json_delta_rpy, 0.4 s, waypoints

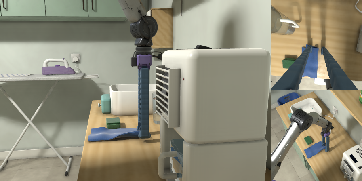R 289 -717 37, 1 1 -100, -100 5 0, 58. Camera -682 -554 357, 98 -13 -16, -14 -99 -1

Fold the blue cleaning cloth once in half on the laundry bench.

{"arm": {"position": {"x": 0.5, "y": 0.0, "z": 0.2}, "grip": 0.09}}
